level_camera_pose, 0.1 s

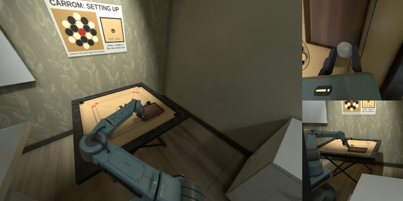R -54 575 623, 27 86 42, 84 0 -55, 40. Base. Camera 1128, 0 56 83, 100 0 0
R486644406527586542584500445040 B500500500

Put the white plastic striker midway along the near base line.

R480645396528586542584500445034
